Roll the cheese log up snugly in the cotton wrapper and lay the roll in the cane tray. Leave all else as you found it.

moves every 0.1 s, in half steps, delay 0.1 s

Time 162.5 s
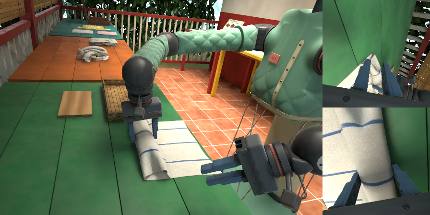C526 R496598395517598505405517473059e511544518 L532581341418555518446416511022e701535310

R486498498509500465500
R487496499509500465497
R487496499511500464500
R487496497512498465500e547490405
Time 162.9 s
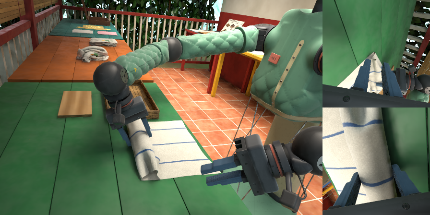C526 R493598394540591511412541475059e515547508 L532581341418555518446416511022e701535310

R486494498512498465500e556486392
R492494500511500467497e563480384
R507502504508498475500e557470400
R510506506506498487500e550462416
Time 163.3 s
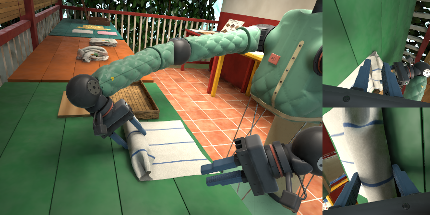C526 R490598393565573519429568480059e523545491 L532581341418555518447416511022e701536310

R503500508504500493500e551472422
R496490507503500497500e551486425
R496488507e542500444
R499490507501500501500e539510447
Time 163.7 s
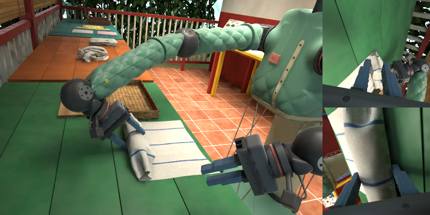C526 R489597393569570520433571481059e528534481 L532581341418555518446416511022e701535310

R505492510500500500497e534518453
R506490508500500500500e534526455 Le490504496
hold
R506498508500500500497
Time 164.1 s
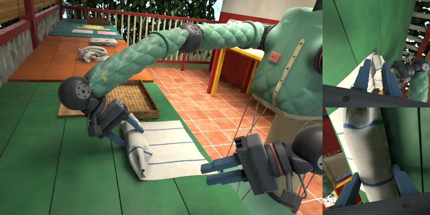C526 R489596393569570520433572481059e530528478 L532581341418554518447416511022e701534310

R503492508
hold
hold
hold
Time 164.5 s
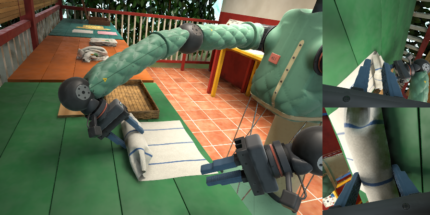C526 R489597393569570520433572481059e531529478 L532581341418555518446416511022e701535310

hold
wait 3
R506496505499500507500
R507496504497500513500
R506498502494500522497e491482516
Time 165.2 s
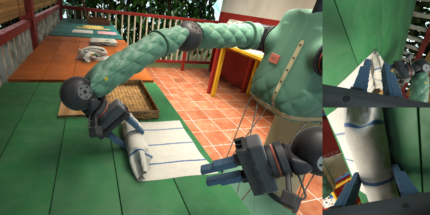C526 R489597392566572520431569481059e530527479 L532581341418555518446416511022e701535310

R506502502492500527500
R506502505490500529500e482472532
R506504505489500530497e479480535
R507502504489502533500e481476537
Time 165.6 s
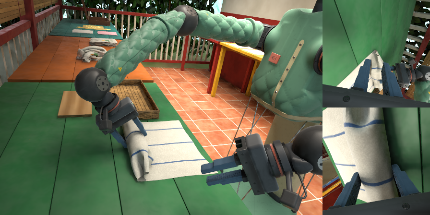C526 R490598392550585516418553477059e524514488 L532581341418555518447416511022e701535310

R509500502489502533500
R509500502488500532500
R507500504489500530500
R506498505491500532500e501470514
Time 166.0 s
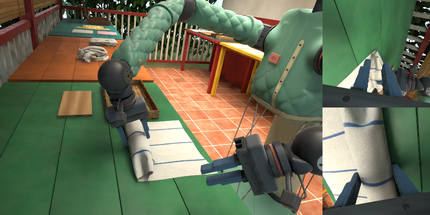C526 R491598393531595509409532474059e521502499 L532581341418555518447416511022e700535310

R506498505491500532500e498480514
R506498505491500532500e502478510
R506498505492500527500e511472497
R504498504493500523500
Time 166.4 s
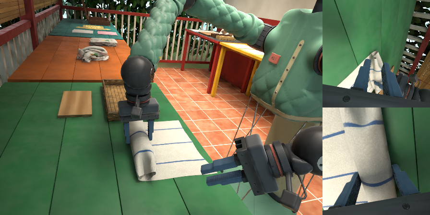C526 R493598393505600502404505473059e521492504 L532581341418555518447416511022e700535310

R502496504495500517500
R502496504
R502496504499500501500
hold
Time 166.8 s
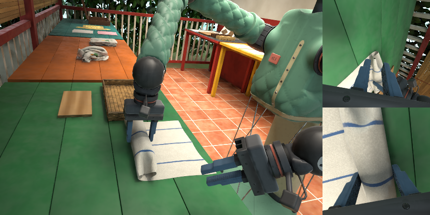C526 R493598393495600499404495473059e523485505 L532581341418555518447416511022e700535310

hold
R501496501
hold
R503496503499500507500e500514492
R504494504497500513500e500508494
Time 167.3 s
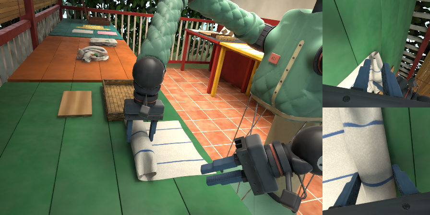C526 R493598393495600499404495473059e523485505 L532581341418555518447416511022e700535310

R504494504493500520500e500502497
R504492504493500526500e501500499
R504488504492500530500e503496497
R506488502491500532500e504496493
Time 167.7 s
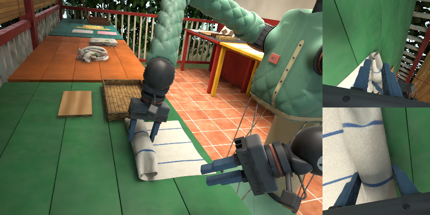C526 R494598394480598495406480473059e524481507 L532581341418555518447416511022e701535310

R507490504491500532500e505498491
R509492502491500532500e503506487
R507494504492500530500e498514490
R507498504492500527500e494522492
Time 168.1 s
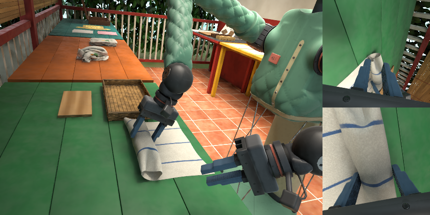C526 R495597394458590488414456476059e525477507 L532581341418555518447416511022e701535310

R506500505491500522500e491530492
R504500504494500516500e491530492
hold
hold
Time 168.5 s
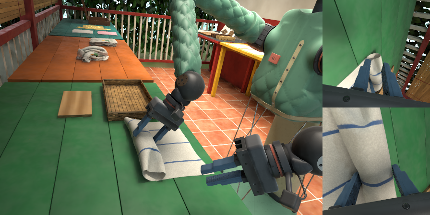C526 R495598394443581483422441478059e524480508 L532581341418555518446416511022e700535310

hold
hold
hold
R503496503499500501514
R503496503499500501512
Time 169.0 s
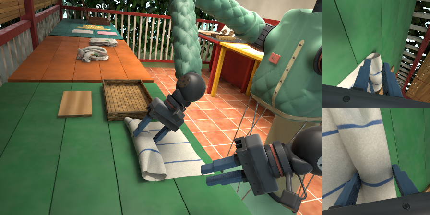C526 R495598394443580483423440478059e524480507 L532581341418555518447416511022e700535310

hold
hold
R500498503501500499500
R500496503504500493500
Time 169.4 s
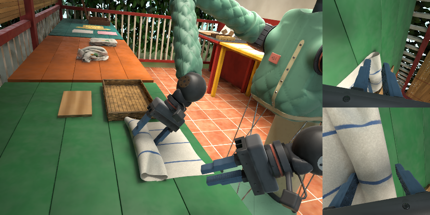C526 R496598394442580483423440479071e524480507 L532581341418555518447416511022e700535310

R500494503505500486512
R503492503506500478500
R506492502507500471500
R504492504509500465500
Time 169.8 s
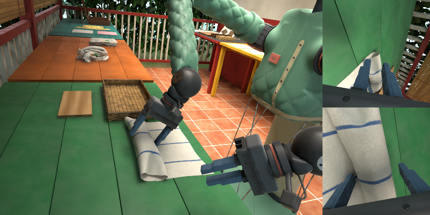C526 R496597394453587487416451476083e522481509 L532581341418555518447416511022e700535310

R500492503511500464500
R500494503511500464500
R500494503511500464500
R501496501511500464500
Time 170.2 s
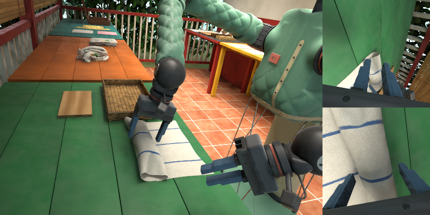C526 R496596394478597494406477474083e517490514 L532581341418555518446416511022e700535310

R503496503509500463500
R502498504510500461500
R500498503511500464497
R501500501511500464500
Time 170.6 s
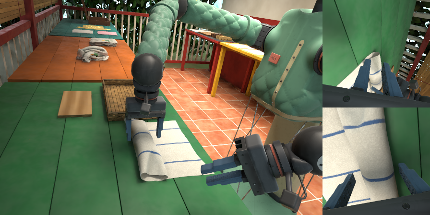C526 R496596394506600502404506473083e514501514 L532581341418555518446416511022e700535310

R501500501511500464500
R501500501511500464497
R503500503511500464500
R504502504509500465497
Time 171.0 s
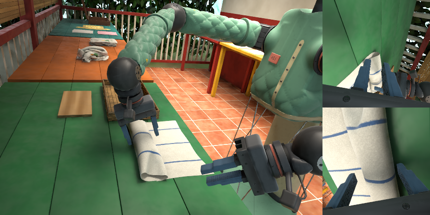C526 R496597394529595509408530474077e514514509 L532581341418555518446416511022e701535310

R504502504509500468500
R504500504508500475497
R506500502506500481500
hold
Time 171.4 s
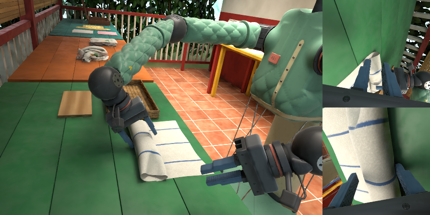C526 R496598394552584515419554477071e516524502 L532581341418555518446416511022e701535310

hold
R502496504500500500500
hold
hold
hold
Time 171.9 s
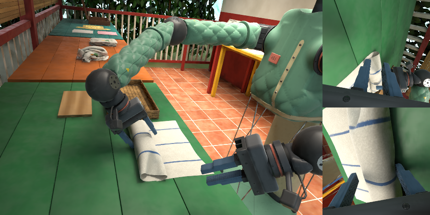C526 R496598394554583516420556478071e517526501 L532581341418555518447416511022e701535310

hold
R500498503500500500497
hold
R500498503500500500497
R501498501500500500497
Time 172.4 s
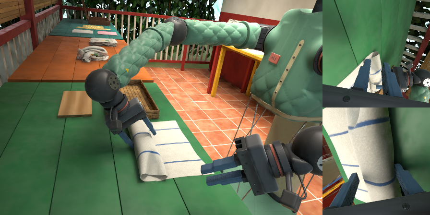C526 R496598394554583516420556478068e517526500 L532581341418555518447416511022e701535310

hold
R503496503500500500497
hold
R502496504499500501497
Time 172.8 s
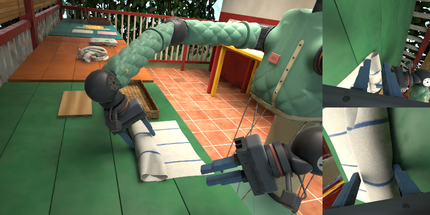C526 R496598394554583516421556478062e517526500 L532581341418555518447416511022e701535310

hold
R502496504500500500497
hold
R503496503500500500497e514506472
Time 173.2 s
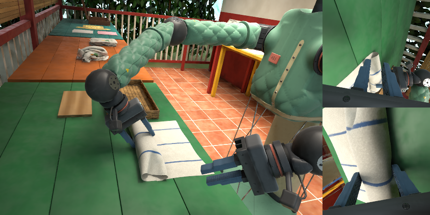C526 R496598394554583516420556477059e517526501 L532581341418555518447416511022e701535310

R503496503498500506500e509498484
R504496504495500514497
R506498505493500523500
R506498505490500529500
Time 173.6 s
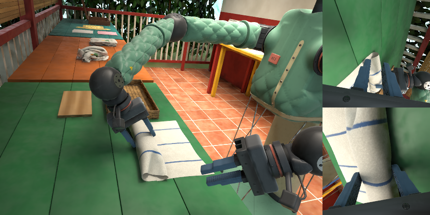C526 R496598394548587514417550476059e516523502 L532581341418555518447416511022e701535310

R507498504491500535500
R507500504489500536500
R506500502488500538500
R506498502488500538500
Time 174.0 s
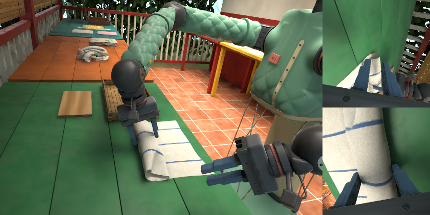C526 R498598395525597508407526473059e514512509 L532581341418555518447416511022e701535310

R504498504488500538500
R506498505488500538500
R506498505488500538500
R506500505488500538500e518450486
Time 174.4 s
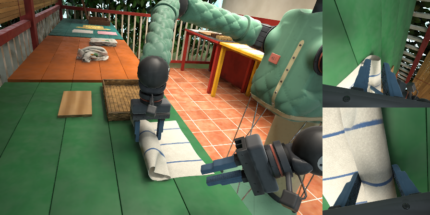C526 R499598395497600499404497472059e514500514 L532581341418555518447416511022e700535310

R507500504488500538500e521450479
R507498504491500537500
R504498504491500537500
R503500503488502538500
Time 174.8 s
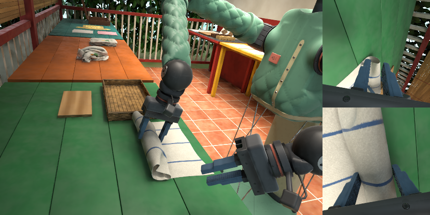C526 R501598395470595492409469473059e519486513 L532581341418555518447416511022e700535310

R504500504488500535500
R504498504491500532500
R503498505494500524500e512500471
R502498504495500517500e502514483
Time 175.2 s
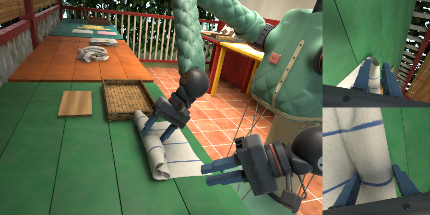C526 R501598396449585485418447477059e525477508 L532581341418555518447416511022e700535310

R502498504496500510500
hold
hold
hold
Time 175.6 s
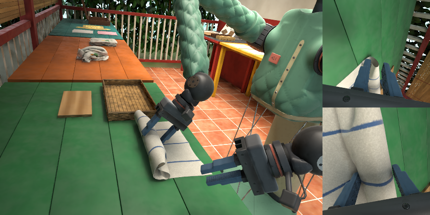C526 R502598396442580483423440478060e525477507 L532581341418555518446416511022e700535310

R500498503500502500514
R500498503500502500512
R500498503500500500500
hold
R500496503501500496500
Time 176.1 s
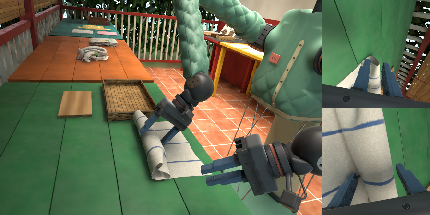C526 R502598396442580484423440478072e525477507 L532581341418555518447416511022e700535310

R501492501504500490500
R501490501505500483512
R503490503507500474500
R503492503508500467500
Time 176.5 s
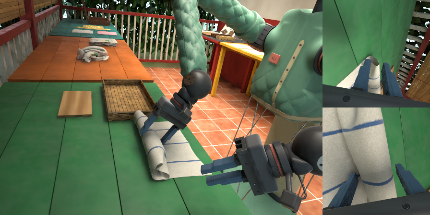C526 R502597396448584486419446477075e524478509 L532581341418555518447416511022e700535310

R503494503509500465500
R503494503511500464500
R503494503511500464500
R500496503509500463500
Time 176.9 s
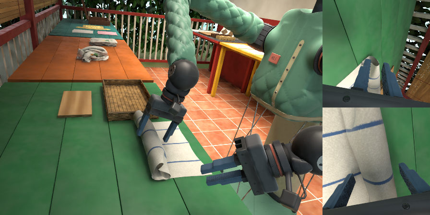C526 R502596396471595492408470474084e519485514 L532581341418555518446416511022e700535310

R500496503510500461500
R500498503511500464500
R500498503511500464500
R500498503511500464497
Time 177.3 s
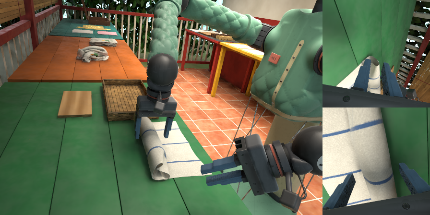C526 R502596396498600500404498473084e515497516 L532581341418555518446416511022e700535310

R500500503511500464500
R503500503512500462500
R503500503511500464497
R503500503509500465500
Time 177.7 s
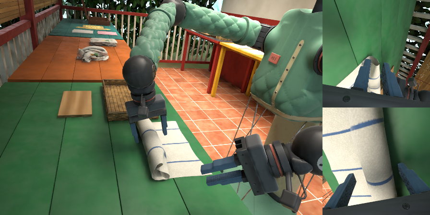C526 R502596396526596508407527474081e513509512 L532581341418555518446416511022e701535310

R503502503509500465497
R504502504510500471500
R506502502506500478497
R504500504503500487500e513530461
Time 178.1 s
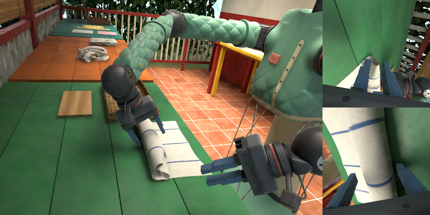C526 R502597396547587513416549476075e514521507 L532581341418555518446416511022e701535310

hold
hold
hold
hold
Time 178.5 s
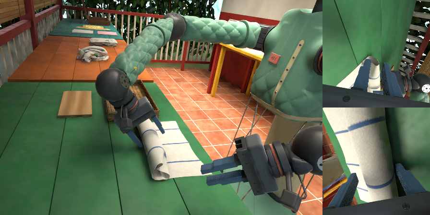C526 R502598396554583516420556478072e515522505 L532581341418555518447416511022e701535310

R501498501500500500497
hold
hold
R500496503500500500497
hold
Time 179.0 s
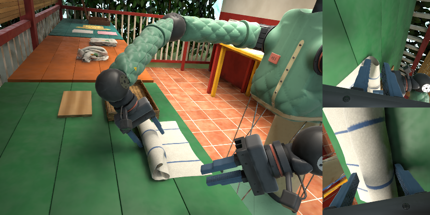C526 R502598396554583516420556478069e515523505 L532581341418555518447416511022e701535310

R502496504500500500497
R503496503
R501496501499500501497
hold
